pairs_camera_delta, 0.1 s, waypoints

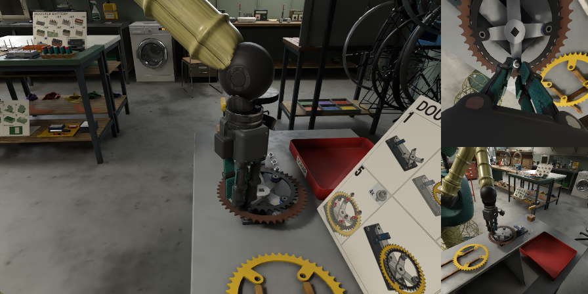R 39 86 552, 0 87 49, 47 43 -77, 17. Base. Camera 1312, 0 -87 -48

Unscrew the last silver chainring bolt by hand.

position x=+0 y=+3 z=+2 rotation rx=+0.2 ry=-1.0 rz=-0.4 grip=-1 | base forward=+0 left=+0 turn_left=+0.0
